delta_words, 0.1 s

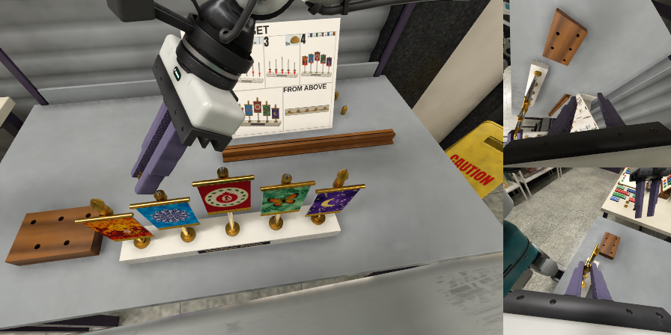R -142 264 168, -58 77 -27, -43 0 90, 17. L -472 284 243, 45 74 50, -75 0 66, 51. Base. Head -10 55. Camera 547, 0 82 57, 100 0 0

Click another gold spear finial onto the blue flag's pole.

R right 4 down 4 away 1 close 16 L right 0 B500500500
